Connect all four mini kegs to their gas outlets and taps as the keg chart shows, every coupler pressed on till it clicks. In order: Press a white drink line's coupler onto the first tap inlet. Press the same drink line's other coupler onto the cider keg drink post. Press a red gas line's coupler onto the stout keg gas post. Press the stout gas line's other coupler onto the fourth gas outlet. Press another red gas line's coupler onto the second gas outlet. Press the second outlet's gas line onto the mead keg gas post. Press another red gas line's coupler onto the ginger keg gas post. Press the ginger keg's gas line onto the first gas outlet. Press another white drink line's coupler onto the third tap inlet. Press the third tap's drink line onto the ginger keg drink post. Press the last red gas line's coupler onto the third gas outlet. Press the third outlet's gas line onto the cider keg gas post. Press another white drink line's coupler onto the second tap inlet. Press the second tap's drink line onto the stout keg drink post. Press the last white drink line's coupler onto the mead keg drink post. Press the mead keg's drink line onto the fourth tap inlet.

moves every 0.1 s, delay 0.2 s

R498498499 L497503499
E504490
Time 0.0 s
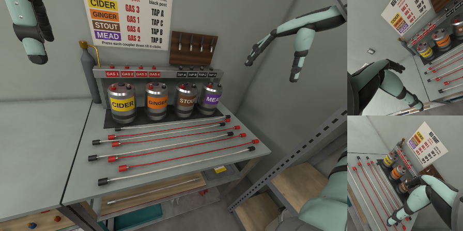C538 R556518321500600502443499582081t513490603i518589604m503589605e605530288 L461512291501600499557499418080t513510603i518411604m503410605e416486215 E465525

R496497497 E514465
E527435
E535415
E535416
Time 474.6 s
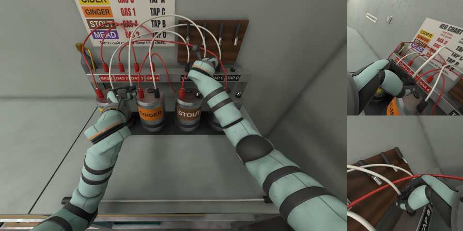C544 R533559401475524594597500526017t513525605i518553605m504554605e553579293 L462562343548518586587500451018t514478604i518448606m504447605e430614264 E500532

R499500497497500500500
R498502497496500500500
R498502498495500500500
R499502498
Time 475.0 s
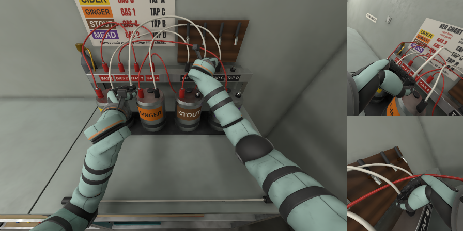C544 R533559400475527593597501525017t513525605i518553605m504554605e552579293 L462562343548518586587500451018t514478604i518448606m504447605e430614265 E500532

R499502498
R499502498 Lt500488497m500503499
R499502499
R499502499
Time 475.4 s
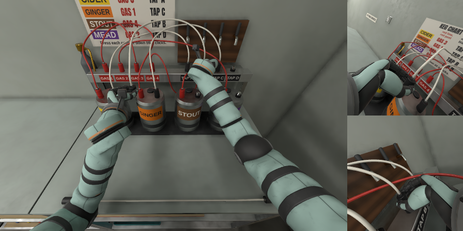C544 R533561400475530592597502525017t513525605i518553605m504554605e552579293 L462562343548518586587500451018t513478604i518448606m504447605e430614265 E500532

R499502498
R499503498
R498503498
R499497498
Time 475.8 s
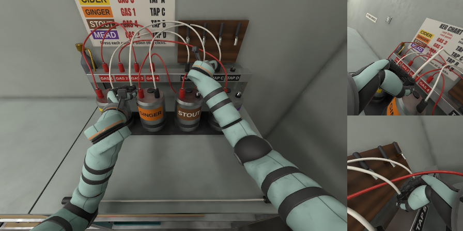C544 R533562400475530592597502525017t513525605i519553605m504555606e552580293 L462562343548518586587500451018t513478604i518448606m504447605e430614265 E500532

hold
hold
hold
hold
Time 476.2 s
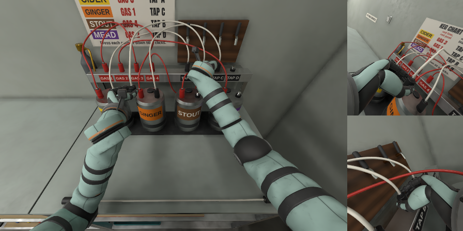C544 R533563400475530592597502525017t513525605i518553605m504555606e552580293 L462562343548518586587500451018t513478604i518448606m504447605e430614264 E500532

hold
hold
hold
hold
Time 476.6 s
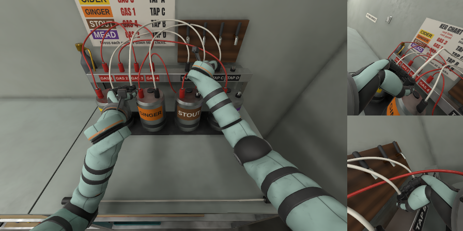C544 R533563400475530592597502525017t513525605i518553605m504555606e552580293 L462562343548518586587500451018t513478604i518448606m504447605e430614264 E500532

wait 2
R499498498t503521493i499486496m500492497
R498498498t505530486i498480492m500489495
R498499499t505532485i498479491m500488495
R498500499i499478490
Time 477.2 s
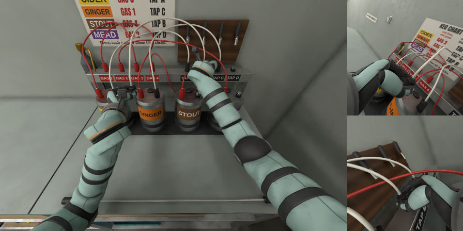C544 R533563400475530592597502525017t513525605i518553606m504554606e552579293 L462562343548518586587500451018t513478604i518448606m504447605e430614264 E500532

R497502498
R497503498
R498504499
R498504499
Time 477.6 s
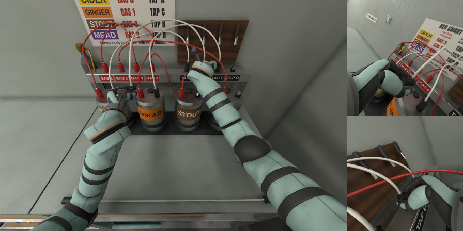C544 R532563401475530592597502525016t513526604i518553606m503554605e551580293 L462562343548518586587500451018t513478604i518448606m504447605e430614265 E500532

R498505498
R498506499 Lt502488497
R498506499
R498507499t501530486
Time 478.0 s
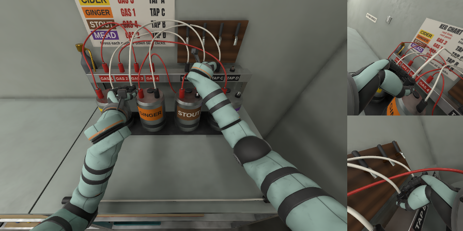C544 R533564401475530592597502525016t515526604i519553606m503554605e552580293 L462562344548518586587500451018t513478604i518448606m504447605e430614265 E500532

R498508499
R498507499
R498507499
R498509499
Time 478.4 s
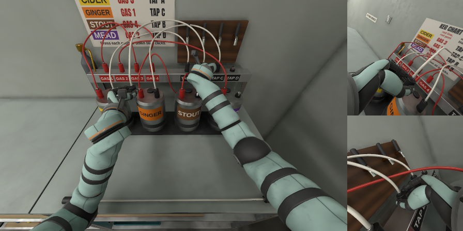C544 R533565401475529592597501525016t516526604i519554606m503554605e552581293 L462562344548518586587500451018t513478604i518448606m504447605e430614265 E500532

R498510499
R499499500500500500500
R499498500499500500500
hold
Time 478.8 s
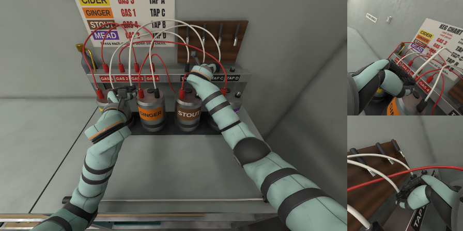C544 R533565401475529592597501525016t517526604i520554606m503554605e552581294 L462562344548518586587500451018t513478604i518448606m504447605e430614265 E500532

Rt502531485
hold
L499499499
hold
R498500498
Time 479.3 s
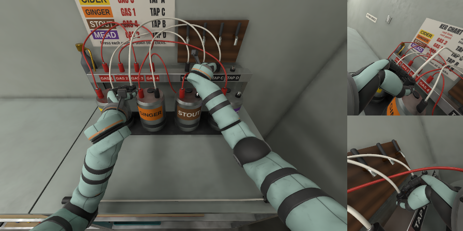C544 R533565401475530592597501525016t515526604i519554606m503554605e552581293 L462562343548518586587500451018t513478604i518448606m504447605e430614265 E500532

hold
R498499498
R498498499
R498498499
R498497498
hold
Rt504531485
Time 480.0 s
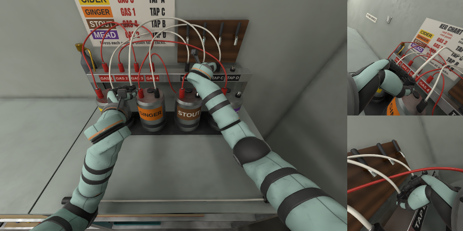C544 R532564401476530592597501525016t514526604i519554606m503554605e551580293 L462562343548518586587500451018t513478604i518448606m504447605e430614265 E500532

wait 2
R498498499t502517494i499488496m501494498
R498499499t499500500i500499500m500499500
Rt500499500i500501500m500501500
Rt500499500i500501500m500501500
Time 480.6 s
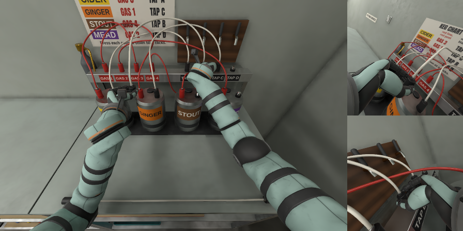C544 R532564401475530592597502525017t514525604i519554606m503555606e551580293 L462562343548518586587500451018t513478604i518448606m504447605e430614265 E500532

Rt500499500i500502500m500502500
Rt500498500i500502500m500502500
Rt500492500i499507499m500507499
Rt499493500i499505499m501507499
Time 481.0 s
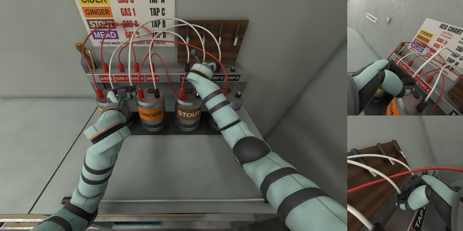C544 R532564401475530592597502525022t514523604i519557606m503558606e551580293 L462562343548518586587500451018t513478604i518448606m504447605e430614265 E500532

Rt499495500m501504500
Rt499499500i499500500m500499500
hold
Rm500498500
hold
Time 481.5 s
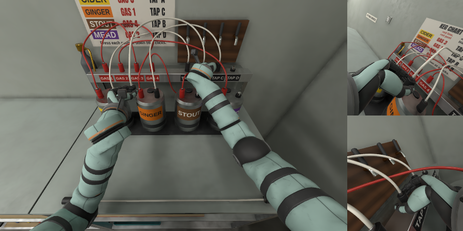C544 R532565401475530592597502525032t513517605i517561605m503562605e551580293 L462562343548518586587500451018t513478604i518448606m504447605e430614265 E500532

hold
R500496492
R502494486
R501492480
R499490476
R492489472 Lt500488497
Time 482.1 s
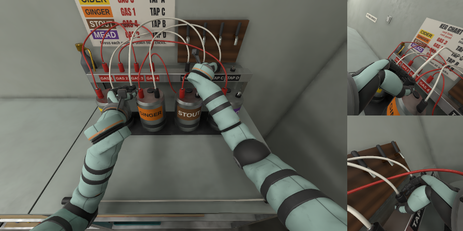C544 R533563397475530592597502525032t513517605i517561605m503561605e552584291 L462562343548518586587500451018t513478604i518448606m504447605e430614264 E500532

R484490469e492511493
R484491467500501500500
R488493465
R493495463
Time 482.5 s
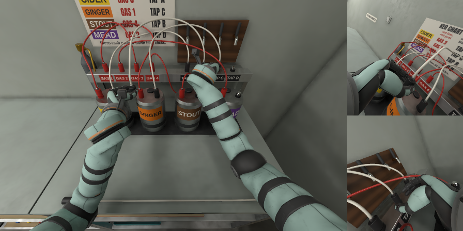C544 R529559385475530592597502525032t513517605i517561605m503561605e549591287 L462562343548518586587500451018t513478604i518448606m504447605e430614265 E500532

R497496463e497517488
R501497465
R505497466
R509497466
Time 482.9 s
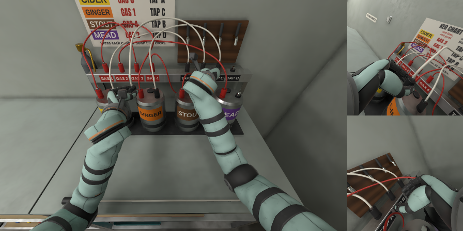C544 R528558369476530592597502525032t513517605i517561605m503561605e546600280 L462562343548518586587500451018t513478604i518448606m504447605e430614265 E500532

R510498467e504514487
R511498471
R510499476
R507499482
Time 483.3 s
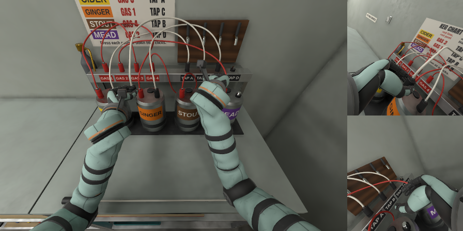C544 R532557355476530592597502525032t513517605i517561605m503561605e547606274 L462562343548518586587500451018t513478604i518448606m504447605e430614265 E500532

R503498488
R501498494
hold
hold
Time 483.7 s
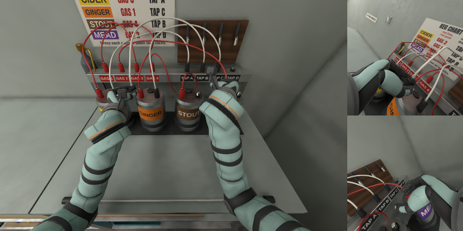C544 R536557348476530592597502525032t513517605i517561605m503561605e546609271 L462562343548518586587500451018t513478604i518448606m504447605e430614265 E500532

hold
R501498499 L503499499
R504498498499499500500 L508499499500501500500
R508498497e510500501 L514499500500502500500
R510498496500499499500 L518499500500502500500
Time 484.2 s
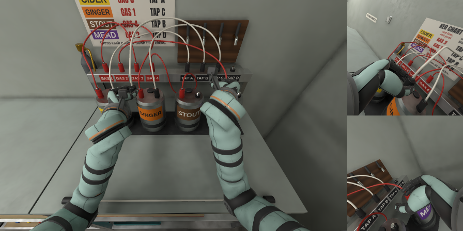C544 R536557348476530592597502525032t513517605i517561605m503561605e547609271 L463562344548518586587500451018t513478604i518448606m504447605e432614265 E500532

R512499496500498499500 L521499500500503499500
R513499497499498499500 L522499501500503499500e509496507
R514498497499498499500e518501502 L522499501501503500500
R514499497e525500503 L524499501501503500500
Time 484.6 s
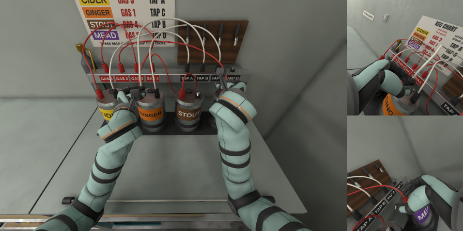C544 R542558347474531591596501527032t513517605i517561605m503561605e551610271 L472562344552518584585499448018t513478604i518448606m504447605e436613267 E500532

R514498496499499499500e526499502 L524499500500502499500
R514497496499498499500e525497501 L523499500t502488497
R514497496499498499500 L524499500500500499500
R513498497499498499500 L524500499
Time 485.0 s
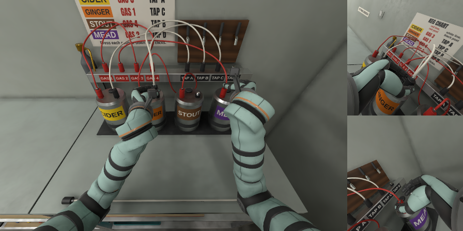C544 R548557346472533590595500530032t513517605i517561605m503561605e561609272 L483563345554517582584499445018t513478604i518448606m504447605e442611269 E500532

R512498498 L524501499500500499500
R513498498499499499500 L523501500e515495504
R513498497499498499500 L523502501500501499500
R513498497 L524503502500501499500e512493505
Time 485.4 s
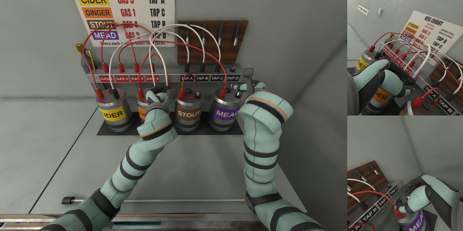C544 R554557345470534589595500532032t513517605i517561605m503561605e564609271 L494563346554517582584498446018t514478604i518448606m504447605e450610270 E500532

R514499496499499499500 L523503504500500499500e508490509
R514499496499498499500 L521502505e505487513
R514499496 L519503506t501487497i500510497m499504499e503487514
R514499496500499500500 L518505507t501485496i500511496
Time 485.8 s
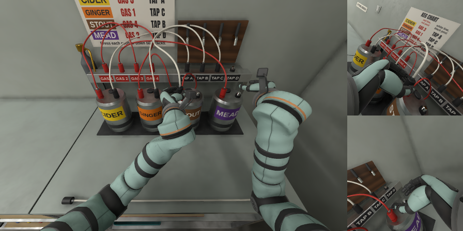C544 R561558344468536587594499535032t513517605i517561605m503561605e569610270 L505565348554516582584497445018t514478604i518448606m504447605e454606273 E500532

R514499498499499500500 L518506509t501487497i500510497e505487511
R515499498499498500500 L519506510500501501500t500488497i499508497m500503499
R514500498 L517506512t501487496i499509497e505484512
R513501497500499499500 L515506513500500501500t501485496i499510497
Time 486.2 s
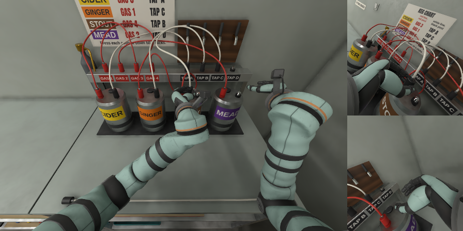C544 R568558343466537586593500537032t513517605i517561605m503561605e573610268 L514568352554516582584497445017t514478604i518448606m503448605e456601277 E500532

R513500497499499499500 L512506516500500502500t501484495i499511496m501504498
R514499497499499499500 L510505518500501503500i499512496
R513499498500499500500 L507506517500501503500
R510499498500499500500 L504506515500500502500
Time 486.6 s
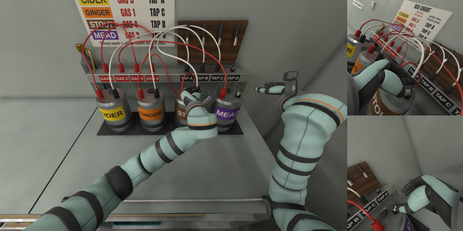C544 R574559343464538585592500539032t513517605i517561605m503561605e578610266 L521572359554518582584499445017t514478604i517448606m503448605e459595281 E500532

R506499498 L502503512
R503498498 L500500508500500501500
R501498499500499500500 Lt500487497i500510497
L498499500t500489497i500509497m500503499
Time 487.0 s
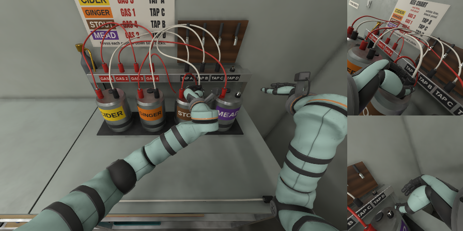C544 R579559342463539585592500540032t513517605i517561605m503561605e580610265 L523574366553519582584502445017t514477604i517448606m504448605e461592283 E500532

hold
hold
Li500508498
hold
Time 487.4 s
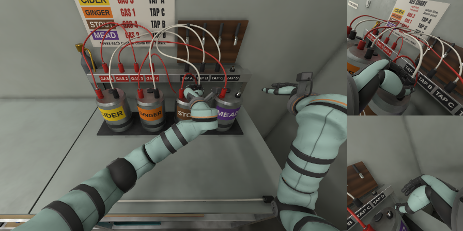C544 R579559342462539584591500541032t513517605i517561605m503561605e580610265 L523574367553520582584502445017t513478604i518448606m504448605e461592283 E500532

hold
L499499498498500502500
L498500497497500504500e500493505
L498500497497500504500
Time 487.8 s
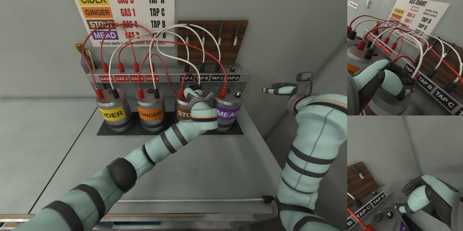C544 R579559342462539584591500541032t513517605i517561605m503561605e580610265 L523575367553520582584502445017t513478604i518448606m504448605e461592283 E500532

L497500498497500504500e499493505
L498501498498500503500
L498502498
L499502498
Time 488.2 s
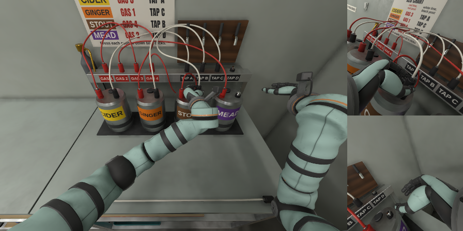C544 R579559342462539584591500541032t513517605i517561605m503561605e580610265 L523576366552527581584505445017t513478604i518448606m504448605e459590284 E500532

L499502499
L499503499
L498503498
L498503498t499487497i499510497
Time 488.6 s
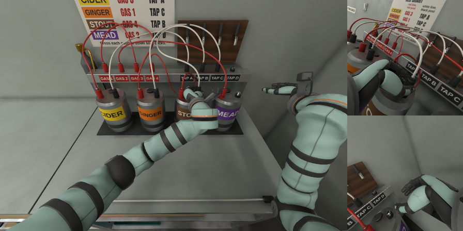C544 R579559342462539584591500541032t513517605i517561605m503561605e580610265 L523577366552528581584505445017t514478604i518448606m504448605e459591284 E500532

L499503499t498485496i499511496
L499497499t498484496i499512496m500504499
Lm500504498
L498498499t499484495
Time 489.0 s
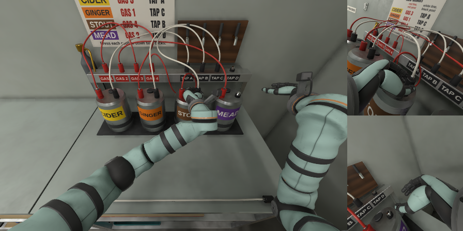C544 R579559343462539584591500541032t513517605i517561605m503561605e580610265 L523578366551528581584505445017t515477604i519448606m504448605e459591284 E500532

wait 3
Lt501476492i498516494m500505498
L499498499t502467485i498523490m500509496
L499499498t503466484i498523489
L498501498t503467485i499523490m501510496
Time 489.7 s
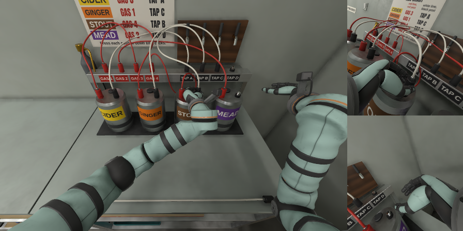C544 R579559342462539584591500541032t513517605i517561605m503561605e580610265 L523578366552528581584505445016t513478604i518448606m503449605e459591284 E500532

L498502498i499524489
L499503499t502466484i498525489
L499504499i498525488
L499505499
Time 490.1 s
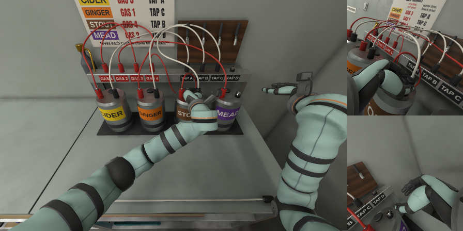C544 R579559343462539584591500541032t513517605i517561605m503561605e580610265 L523578366552528581584505445015t515477604i519448606m504449605e459592284 E500532

L499506500
L499507500
L499508500
L500509500t500468485i498527487m499511495
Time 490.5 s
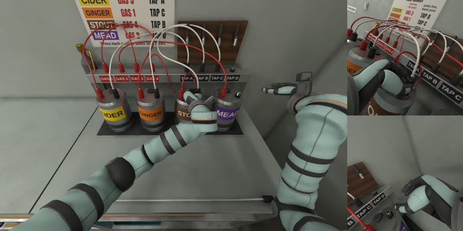C544 R579559343462539584591500541032t513517605i517561605m503561605e580610265 L523579366552527581584505445015t516476604i518447606m505449605e459592284 E500532

L500509500
L499499500499500500500
hold
hold
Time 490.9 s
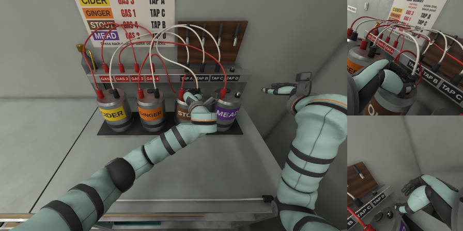C544 R579559343462539584591500541032t513517605i517561605m503561605e581611265 L523580366552527581584505445014t520475604i520447607m503450605e459592284 E500532

hold
L500500499
R499499499
L499499499
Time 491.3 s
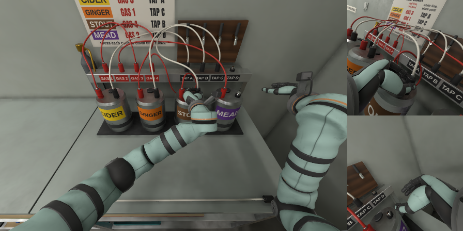C544 R579559343462539584591500541032t513517605i517561605m503561605e580610265 L523579366551527581584505445014t518475604i519447607m502450605e459592283 E500532

hold
Lt500468484
L499499499
L499498499
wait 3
Lt500475490i497521492m501507497
Lt500491498i499507498m501503499
Lt500501500i501500500m500499500
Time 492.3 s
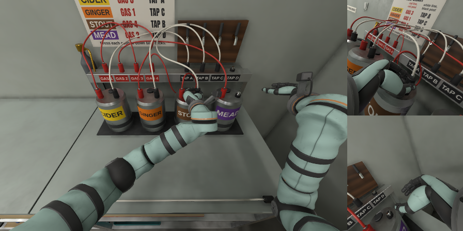C544 R579559342462539584591500541032t513517605i517561605m503561605e580610265 L523579366551528581584505445014t517475604i518447607m502450605e459592283 E500532

Lt500501500i502499500m500499500
Lt500501500i501498500m500498500
Lt500502500m500498500
Lt499505500i501494499m500494500
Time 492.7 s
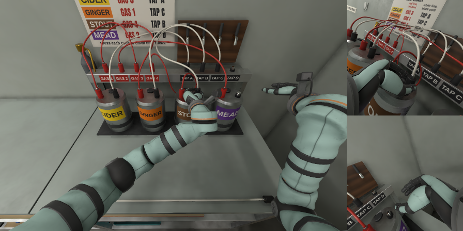C544 R579559342462539584591500541032t513517605i517561605m503561605e580610265 L523579366552528581584505445019t518478604i519444607m502448605e459592283 E500532

Lt497509500i500492499m500490500
Lt496506500i499494499m501492500
Lt496502500i499498499m501493500
Lm501494500
L496498499m501494501
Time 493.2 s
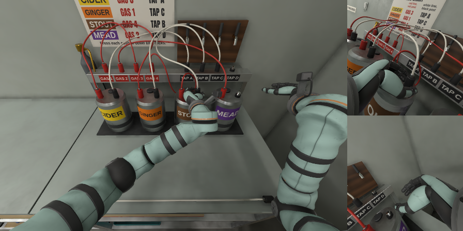C544 R579560342462539584591500541032t513517605i517561605m503561605e580610265 L523579366552528581584505445033t515485604i519437606m503442605e459592283 E500532

Lt499499500m501493501
L497497499
L497496499500500499500m501493500
L497493499501500498500
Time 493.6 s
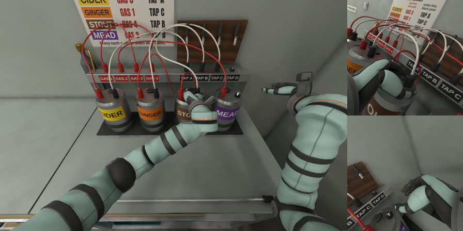C544 R579560342462539584591500541032t513517605i517561605m503561605e580610265 L523579366552528581584505445032t513484604i518438605m503440605e459592283 E500532

L497491499501500497500m501494500e500493505
L498490500501500497500
L498489500501500497500
L498490500501501497500
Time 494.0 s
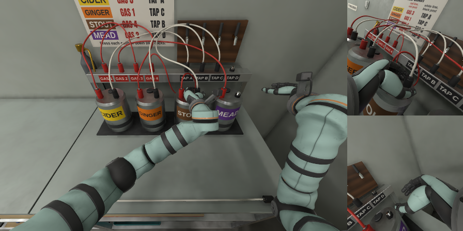C544 R579559342462539584591500541032t513517605i517561605m503561605e580610265 L523577366552525581584502446033t513484604i518438605m504437605e460591284 E500532

L498491500501501497500e505497500
L499493499501500498500m499501500
L500495498m499504500
L499497498
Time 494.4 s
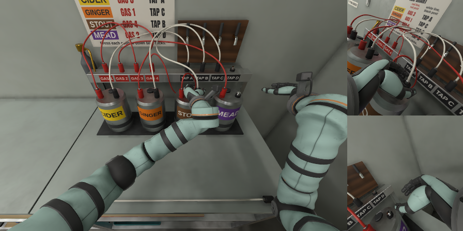C544 R579560342462539584591500541032t513517605i517561605m503561605e581610264 L524574366554522582584499445035t513484604i518438605m504433605e461591283 E500532

Lm500503500
hold
hold
Lt501492501i500504501
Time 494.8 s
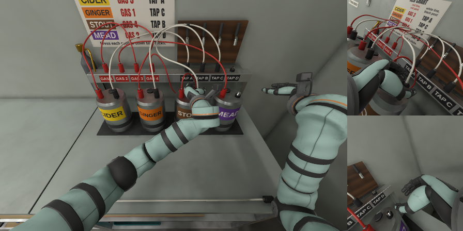C544 R579560342462539584591500541032t513517605i517561605m503561605e580610264 L524573366554521582584499445033t513484604i518438605m504438605e461591283 E500532

hold
Lt501492500
Lt501492499i500504500
Li500504500
Li500504500
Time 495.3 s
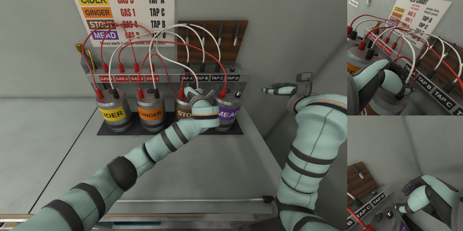C544 R579560342462539584591500541032t513517605i517561605m503561605e580610264 L524573366554521582584499445023t514476605i518442606m504438605e461591283 E500532

Lt500498500i500505500
Li500505499
Li499505499
hold
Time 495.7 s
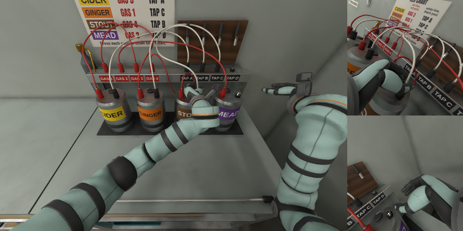C544 R579560342462539584591500541032t513517605i517561605m503561605e580610264 L524573366554521582584499445016t514471604i518447606m504438605e461591283 E500532

hold
L498499498
L497501497
L497503496i500501500
L498503497
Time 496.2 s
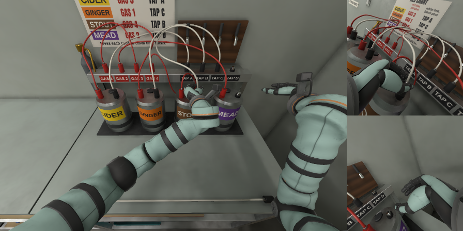C544 R579560342462539584591500541032t513517605i517561605m503561605e580610264 L523574366554521582584499445014t514471605i517450605m504438605e460591283 E500532

L498504498i500503500
L498504498t499499500i500505499
L498505499t497499500i500507498
L499506500t495497499i500506498
